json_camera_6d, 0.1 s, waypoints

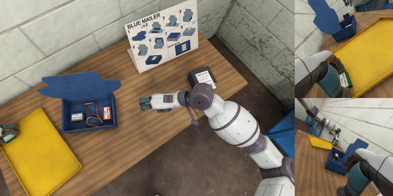R 21 51 836, -34 28 90, -94 -20 -29, 59, tips 21 18 153, 30 98 154, 6 98 154. L -738 208 941, 0 33 94, -79 59 -20, 50, tips 21 -22 153, 30 -93 155, 5 -93 154. Base. Camera 978, 0 -33 -94
{"right": {"position": [0.021, 0.051, 0.836], "rotation": [-0.102, 0.940, -0.326, -0.936, -0.202, -0.290], "gripper": 0.059, "thumb": [0.021, 0.018, 0.153], "index": [0.030, 0.098, 0.154], "middle": [0.006, 0.098, 0.154]}, "left": {"position": [-0.738, 0.208, 0.941], "rotation": [0.618, 0.741, -0.260, -0.786, 0.585, -0.199], "gripper": 0.050, "thumb": [0.021, -0.022, 0.153], "index": [0.030, -0.093, 0.155], "middle": [0.005, -0.093, 0.154]}, "base": [0.000, 0.000, 0.000]}

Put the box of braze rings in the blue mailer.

{"right": {"position": [0.021, 0.051, 0.835], "rotation": [-0.098, 0.940, -0.326, -0.939, -0.195, -0.283], "gripper": 0.059, "thumb": [0.021, 0.019, 0.153], "index": [0.030, 0.098, 0.154], "middle": [0.006, 0.098, 0.154]}, "left": {"position": [-0.738, 0.202, 0.922], "rotation": [0.629, 0.734, -0.257, -0.778, 0.595, -0.204], "gripper": 0.036, "thumb": [0.022, -0.036, 0.151], "index": [0.030, -0.083, 0.153], "middle": [0.005, -0.088, 0.153]}, "base": [0.000, 0.000, 0.000]}
